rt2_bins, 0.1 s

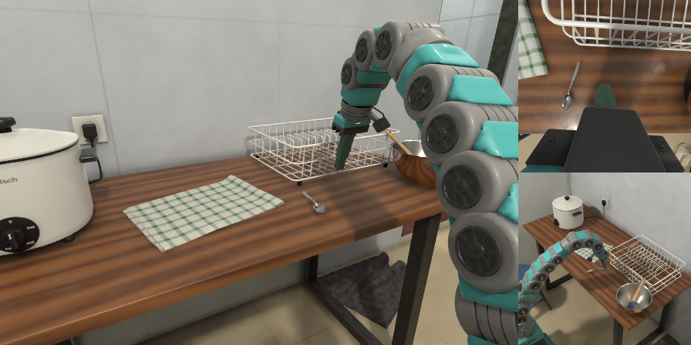R 630 -172 91, 28 -4 -96, -5 -100 3, 0. Camera 61 345 341, 84 -42 -34, -45 -89 -1

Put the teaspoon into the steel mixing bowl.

0 128 132 127 129 131 123 147
